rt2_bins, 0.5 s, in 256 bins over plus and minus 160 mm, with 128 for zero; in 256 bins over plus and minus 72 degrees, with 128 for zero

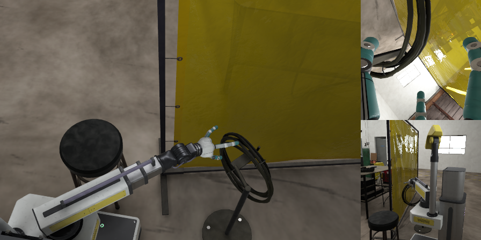R 527 -609 785, 56 -73 -38, 51 -6 86, 142, tips 0 -82 147, 71 41 147, -71 41 147. Camera -366 -501 2379, 52 6 -85, 16 -99 3

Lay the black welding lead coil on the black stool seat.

0 142 93 120 132 131 127 0 128 128 128 128 128 128 128 128 128
